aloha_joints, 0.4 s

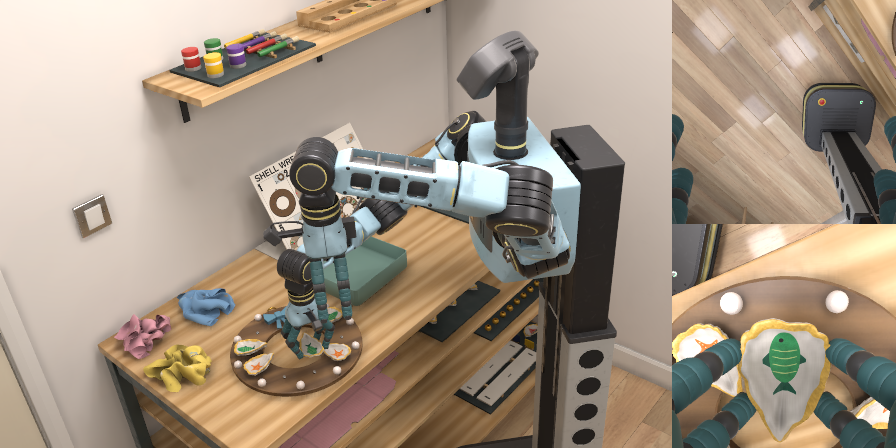R joints 52 1 -55 65 41 -98 29, 516 -7 101, 0 -1 -100, 94 33 0, 46, tips 19 -30 131, 19 32 131, -19 25 131, -19 -25 131. L joints -17 141 28 76 -43 102 -78, 453 359 524, 0 0 -100, 0 -100 0, 112, tips 19 66 131, 19 -66 131, -19 -66 131, -19 66 131. Torso joints 772. Base. Camera 462 1332 1242, -3 -85 -53, -99 9 -10
[-0.294, 2.453, 0.493, 1.334, -0.757, 1.776, -1.358, 1.00, 0.019, 0.066, 0.131, 0.019, -0.066, 0.131, -0.019, -0.066, 0.131, -0.019, 0.066, 0.131, 0.903, 0.026, -0.965, 1.140, 0.715, -1.710, 0.499, 0.41, 0.019, -0.030, 0.131, 0.019, 0.032, 0.131, -0.019, 0.025, 0.131, -0.019, -0.025, 0.131, 0.772, 0.000, 0.000, 0.000]

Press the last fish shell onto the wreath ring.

[-0.293, 2.453, 0.493, 1.335, -0.757, 1.776, -1.358, 1.00, 0.019, 0.066, 0.131, 0.019, -0.066, 0.131, -0.019, -0.066, 0.131, -0.019, 0.066, 0.131, 0.869, 0.003, -0.981, 1.047, 0.693, -1.611, 0.466, 0.28, 0.019, -0.023, 0.130, 0.020, 0.021, 0.129, -0.018, 0.021, 0.130, -0.018, -0.020, 0.129, 0.772, 0.000, 0.000, 0.000]
